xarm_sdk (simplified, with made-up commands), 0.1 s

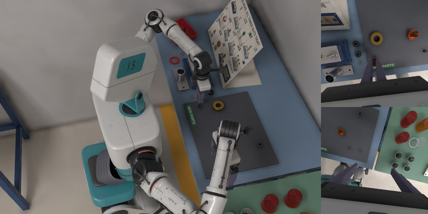R 320 -300 173, 0 0 -100, 0 -100 0, 128. L 400 102 61, 0 0 -100, -12 -99 0, 11. Base. Camera -43 -844 1425, 15 57 -81, 95 -32 -4
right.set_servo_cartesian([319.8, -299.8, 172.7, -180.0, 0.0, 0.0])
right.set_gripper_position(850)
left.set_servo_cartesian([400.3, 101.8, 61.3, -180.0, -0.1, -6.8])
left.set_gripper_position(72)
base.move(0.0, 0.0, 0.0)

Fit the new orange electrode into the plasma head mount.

right.set_servo_cartesian([319.5, -299.5, 172.7, -180.0, 0.0, 0.0])
left.set_servo_cartesian([411.3, 132.6, 91.3, -180.0, 0.0, -6.8])
left.set_gripper_position(0)
base.move(-0.1, 0.0, 0.0)
